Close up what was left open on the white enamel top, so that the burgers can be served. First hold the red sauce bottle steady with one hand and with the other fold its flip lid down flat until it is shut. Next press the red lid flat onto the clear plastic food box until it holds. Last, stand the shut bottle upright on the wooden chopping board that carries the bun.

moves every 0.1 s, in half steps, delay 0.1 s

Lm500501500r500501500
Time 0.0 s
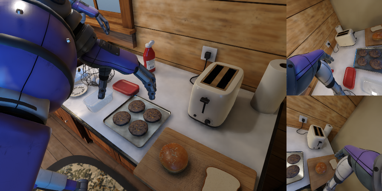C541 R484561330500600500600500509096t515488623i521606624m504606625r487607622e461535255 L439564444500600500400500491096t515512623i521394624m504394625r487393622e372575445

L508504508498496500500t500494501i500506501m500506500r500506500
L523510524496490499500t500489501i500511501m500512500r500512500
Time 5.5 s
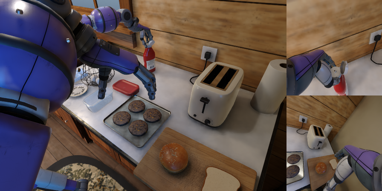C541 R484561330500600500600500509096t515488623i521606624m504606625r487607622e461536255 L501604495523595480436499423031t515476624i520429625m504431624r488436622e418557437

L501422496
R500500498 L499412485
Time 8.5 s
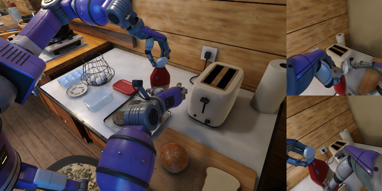C541 R512593371489542590599500512096t515488623i521606624m504606625r487607622e464590258 L509577391513595472410500457031t515476624i520429625m504431625r488436622e415534432

R495522542 L500496502
R494520544500496498500
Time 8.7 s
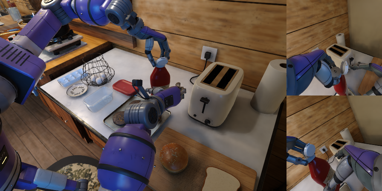C541 R512596375488542590599500514096t515488623i521606624m504606625r487607622e464592262 L510577391513595472410500457031t514476624i520429625m504431625r488436622e415534432

R492522543
R494522544500498500500
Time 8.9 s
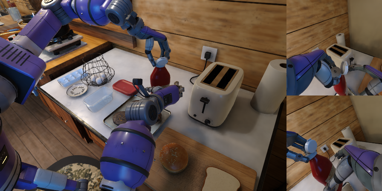C541 R511598380486542590599500515096t515488623i521606624m504606625r487607622e464593267 L510577391513595472410500457031t514476624i520429625m504431625r488436622e415534432

R495520540500498500500
R495514530500498500500
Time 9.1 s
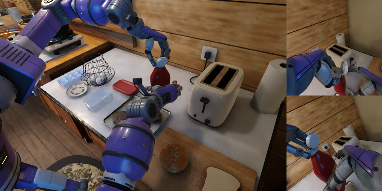C541 R510601385485542590599500516096t515488623i521606624m504606625r487607622e464594271 L510577391513595472410500457031t514476624i520429625m504431625r488436622e415534432

R496508516
hold
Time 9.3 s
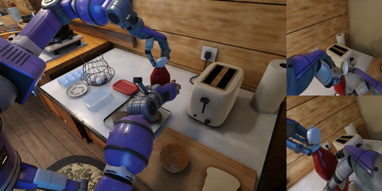C541 R510602388485542589599500517096t515488623i521606624m504606625r487607622e464594273 L510577391513595472410500457031t514476624i520429625m504431625r488436622e415534432

hold
Rt500502501i500498501m500497500r500497500
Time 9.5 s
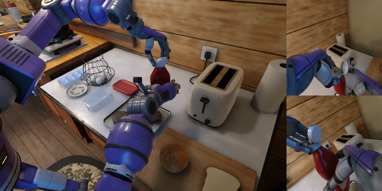C541 R510602388485542589599500517096t515488623i521606624m504606625r487607622e464594273 L510577391513595472410500457031t514476624i520429625m504431625r488436622e415534432

Rt500508501i500492501m500492500r500492500
Rt500511501i500489501m500488500r500488500
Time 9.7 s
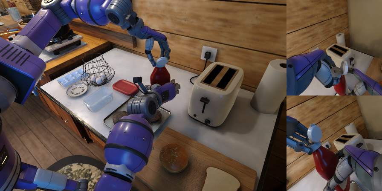C541 R510602388485542589599500517096t515488623i521605624m504606625r488606622e464594273 L510577391513595472410500457031t514476624i520429625m504431625r488436622e415534432

Rt500512500i500487500m500488500r500488500
Rt500512500i500489500m500488500r500488500
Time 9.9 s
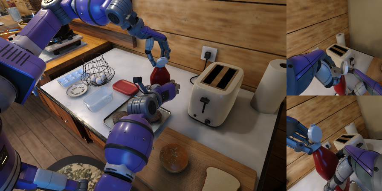C541 R510602388485542589599500517083t515497624i521596626m504596625r488597622e464594273 L510577391513595472410500457031t514476624i520429625m504431625r488436622e415534432

Rt500512500i500488500m500488500r500488500
Rt500503500i500499500m500501500r500495500
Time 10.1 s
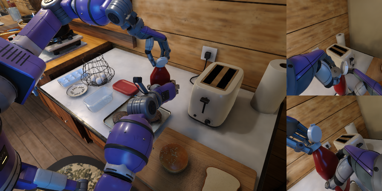C541 R510602388485542589599500517074t515502624i521591625m504591625r488591622e464594273 L510577391513595472410500457031t514476624i520429625m504431625r488436622e415534432

Rt501520500i500490501m500497500
Rt502538495i500481499m500493499r500496500
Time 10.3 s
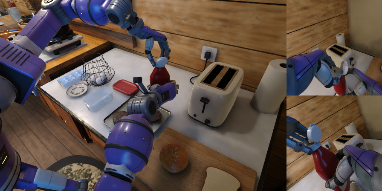C541 R510602388485542589599500517073t515502624i521591625m504590625r488586622e464594273 L509577391513595472410499457031t514476624i520429625m504431625r488436622e415534432

Rt503549489i499472497m500486498r500493500
Rt503547489
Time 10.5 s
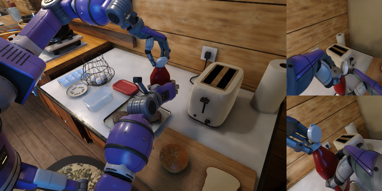C541 R510602388485542589599500517070t515505624i521591625m504590625r487587622e464594273 L510577391513595472410499457031t514476624i520429625m504431625r488436622e415534432

Rt503547489i499470497m500485498
hold
